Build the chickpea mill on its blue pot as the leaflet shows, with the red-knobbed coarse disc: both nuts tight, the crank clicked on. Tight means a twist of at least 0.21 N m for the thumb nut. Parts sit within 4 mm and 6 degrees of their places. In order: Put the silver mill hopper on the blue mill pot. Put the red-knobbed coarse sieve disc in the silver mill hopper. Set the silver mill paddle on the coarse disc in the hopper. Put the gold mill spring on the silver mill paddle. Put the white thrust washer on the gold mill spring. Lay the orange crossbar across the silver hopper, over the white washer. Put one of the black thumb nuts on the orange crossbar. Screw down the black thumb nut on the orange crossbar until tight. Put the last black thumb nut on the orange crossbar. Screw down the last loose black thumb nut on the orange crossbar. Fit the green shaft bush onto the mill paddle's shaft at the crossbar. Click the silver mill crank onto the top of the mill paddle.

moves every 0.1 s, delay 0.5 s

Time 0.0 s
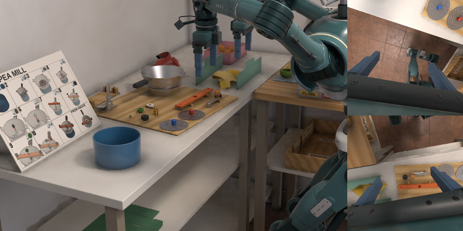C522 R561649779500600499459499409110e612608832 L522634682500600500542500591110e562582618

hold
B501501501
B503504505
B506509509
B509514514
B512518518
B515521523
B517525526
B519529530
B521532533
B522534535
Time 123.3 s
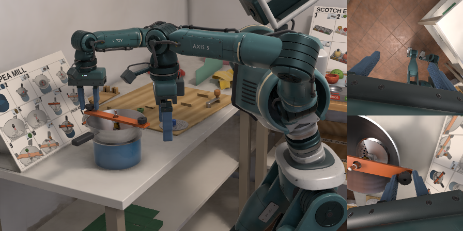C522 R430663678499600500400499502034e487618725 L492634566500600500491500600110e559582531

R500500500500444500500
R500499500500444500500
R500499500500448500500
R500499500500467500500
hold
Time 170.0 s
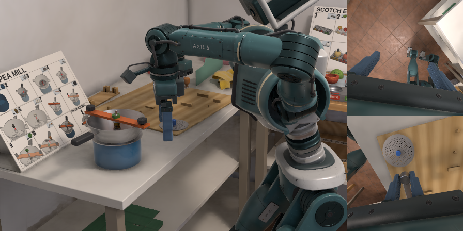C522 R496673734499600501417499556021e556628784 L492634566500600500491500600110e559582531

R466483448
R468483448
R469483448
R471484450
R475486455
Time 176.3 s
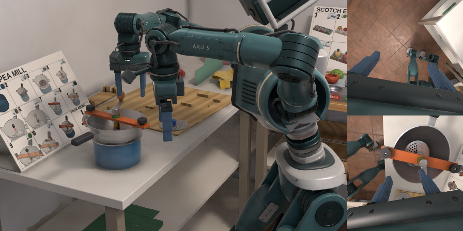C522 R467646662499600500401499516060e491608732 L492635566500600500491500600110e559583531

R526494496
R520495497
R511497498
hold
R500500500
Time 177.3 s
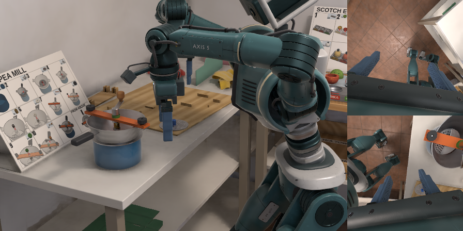C522 R499637659499600500401499516060e494599733 L492634566500600500491500600110e559582531

hold
hold
hold
hold
hold
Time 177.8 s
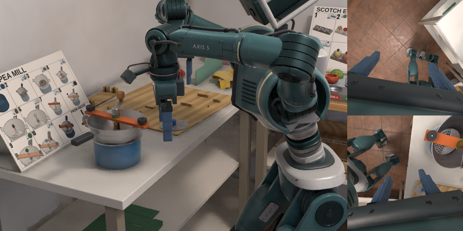C522 R499637659499600500401499516060e494599733 L492634566500600500491500600110e559582531

hold
hold
hold
hold
hold
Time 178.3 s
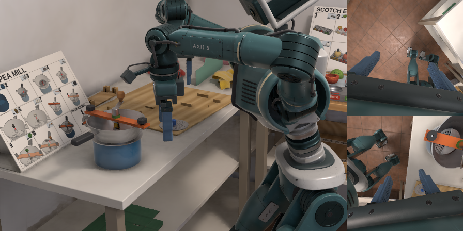C522 R499637659499600500401499516060e494599733 L492634566500600500491500600110e559582531

done
